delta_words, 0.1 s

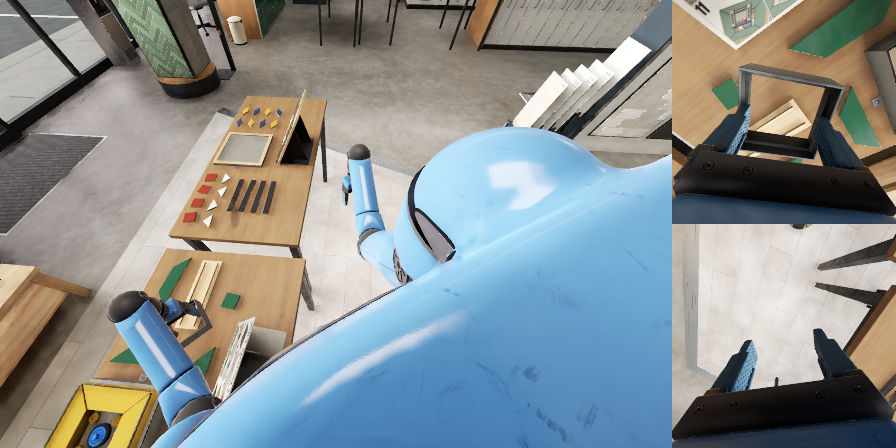R 77 730 603, 0 100 -1, -90 0 -43, 74. L -500 788 129, 0 100 0, -77 1 -64, 84. Base. Camera 942, 0 84 54, 100 0 0

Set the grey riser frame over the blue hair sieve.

R right 0 L left 40 up 13 near 39 tipnear 1 ccw 8 open 4 B500500500
